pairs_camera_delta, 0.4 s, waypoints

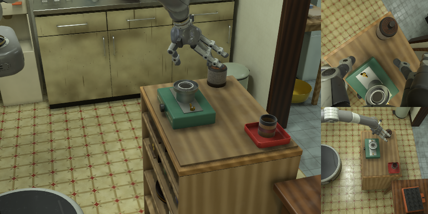R 126 -178 1563, 26 68 68, 90 8 -43, 109, tips 0 -67 176, 30 125 157, 0 65 178, -30 123 158. Camera 803, 0 -86 -51

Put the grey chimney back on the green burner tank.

position x=+39 y=-7 z=+39 rotation rx=+18.2 ry=+18.5 rz=-0.5 grip=+1 thumb thumb_x=+0 thumb_y=-1 thumb_z=+0 index index_x=+0 index_y=+0 index_z=+0 middle middle_x=+0 middle_y=+0 middle_z=+0 ring ring_x=+0 ring_y=+2 ring_z=-2
